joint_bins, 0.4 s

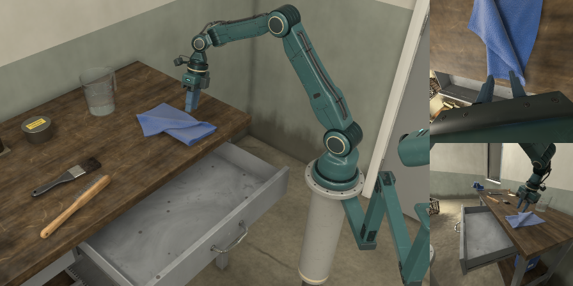R joints 43 35 87 -31 56 12, 432 -272 254, 18 23 -96, -46 -84 -29, 32. Camera 411 976 1083, -4 -78 -62, -100 5 0

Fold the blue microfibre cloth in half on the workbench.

105 151 85 153 154 80 75
